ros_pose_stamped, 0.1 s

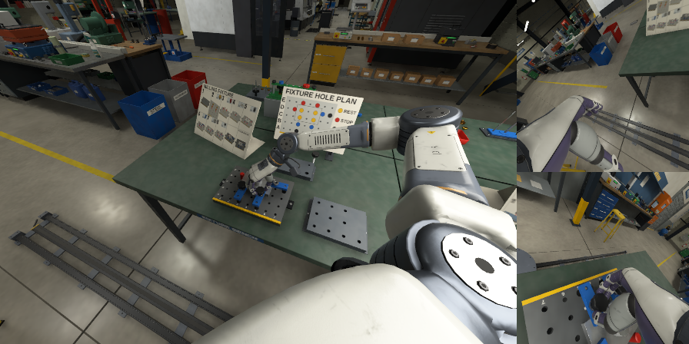R 482 -237 955, -1 -1 -100, 25 97 -1, 27, tips 14 25 124, 24 68 125, 6 67 125, -10 42 56, -22 42 51. L 412 463 1216, 0 0 -100, -100 0 0, 96, tips 15 12 123, 21 -106 124, 4 -106 125, -13 -107 122, -28 -104 102. Base. Head -28 47. Camera 120 -38 1492, 61 -32 -73, -47 -88 0
right_pose: {position: {x: 0.4820, y: -0.2368, z: 0.9552}, orientation: {x: -0.126, y: -0.992, z: 0.005, w: 0.004}}
right_gripper: {position: 0.0269}
right_thumb: {thumb_x: 0.0141, thumb_y: 0.0252, thumb_z: 0.1240}
right_index: {index_x: 0.0239, index_y: 0.0676, index_z: 0.1252}
right_middle: {middle_x: 0.0055, middle_y: 0.0666, middle_z: 0.1249}
right_ring: {ring_x: -0.0100, ring_y: 0.0424, ring_z: 0.0561}
right_little: {little_x: -0.0217, little_y: 0.0418, little_z: 0.0512}
left_pose: {position: {x: 0.4117, y: 0.4633, z: 1.2160}, orientation: {x: -0.707, y: 0.707, z: 0.000, w: 0.000}}
left_gripper: {position: 0.0960}
left_thumb: {thumb_x: 0.0150, thumb_y: 0.0120, thumb_z: 0.1231}
left_index: {index_x: 0.0211, index_y: -0.1057, index_z: 0.1242}
left_middle: {middle_x: 0.0040, middle_y: -0.1062, middle_z: 0.1253}
left_ring: {ring_x: -0.0126, ring_y: -0.1069, ring_z: 0.1215}
left_little: {little_x: -0.0282, little_y: -0.1044, little_z: 0.1022}
base: {forward: 0.0000, left: 0.0000, turn_left: 0.000}
head: {pan: -0.485, tilt: 0.813}

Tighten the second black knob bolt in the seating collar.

right_pose: {position: {x: 0.4816, y: -0.2354, z: 0.9551}, orientation: {x: -0.281, y: -0.960, z: 0.005, w: 0.001}}
right_gripper: {position: 0.0121}
right_thumb: {thumb_x: 0.0191, thumb_y: 0.0547, thumb_z: 0.1130}
right_index: {index_x: 0.0219, index_y: 0.0541, index_z: 0.1207}
right_middle: {middle_x: 0.0055, middle_y: 0.0539, middle_z: 0.1203}
right_ring: {ring_x: -0.0101, ring_y: 0.0427, ring_z: 0.0560}
right_little: {little_x: -0.0213, little_y: 0.0416, little_z: 0.0514}
left_pose: {position: {x: 0.4123, y: 0.4640, z: 1.2162}, orientation: {x: -0.707, y: 0.707, z: 0.000, w: 0.000}}
base: {forward: 0.0001, left: 0.0001, turn_left: 0.000}
